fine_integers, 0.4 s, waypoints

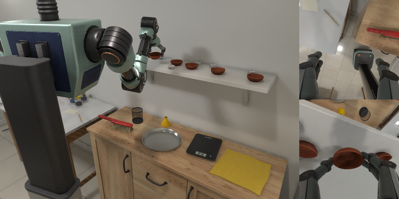R 649 -174 520, 58 8 -81, -13 99 0, 62, tips 0 -43 145, 12 34 146, -12 38 146. L 482 336 273, 0 0 -100, 0 -100 0, 126, tips 0 75 145, 12 -74 147, -12 -74 147. Base. Camera -578 -608 834, 84 33 -43, 35 -94 -2
64875,-17377,52042,-1682,25098,572,6196,0,-4318,14504,1151,3420,14621,-1151,3757,14636,48180,33587,27314,31395,-4,-38,12610,0,7514,14544,1151,-7408,14653,-1151,-7408,14653,0,0,0

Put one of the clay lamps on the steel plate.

55147,-18582,53496,-7231,22857,2898,4694,0,-3125,14405,1152,2489,14453,-1151,2732,14528,48189,33552,27327,31407,-2,-25,12610,0,7516,14543,1151,-7410,14652,-1152,-7410,14652,-13,-12,2
